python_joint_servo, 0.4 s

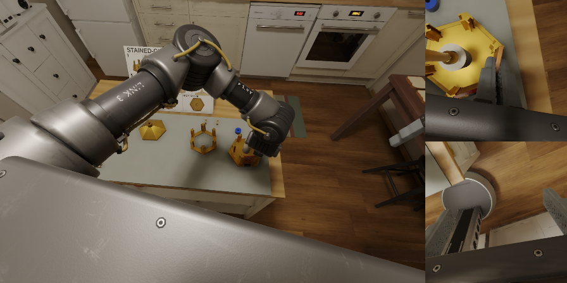R joints -26 135 30 127 -60 28 157, 404 -378 398, 0 0 -100, 0 -100 0, 110. L joints 87 -13 -117 93 -64 -32 2, 485 -84 123, 46 -12 -88, -25 -97 0, 4. Torso joints 836. Base. Head 15 59. Camera 115 17 716, 49 13 -86, 26 -97 0
right.servo_j([-0.450, 2.359, 0.521, 2.221, -1.056, 0.490, 2.737])
right.gripper.move(0.110)
left.servo_j([1.519, -0.235, -2.043, 1.620, -1.125, -0.562, 0.028])
left.gripper.move(0.004)
torso.move(0.836)
base.move(0.000, 0.000, 0.000)
head.move(0.260, 1.033)

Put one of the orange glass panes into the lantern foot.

right.servo_j([-0.451, 2.359, 0.521, 2.222, -1.055, 0.489, 2.737])
left.servo_j([1.429, -0.227, -2.061, 1.549, -1.082, -0.618, -0.056])
left.gripper.move(0.000)
base.move(0.000, 0.000, -0.001)
head.move(0.258, 1.033)
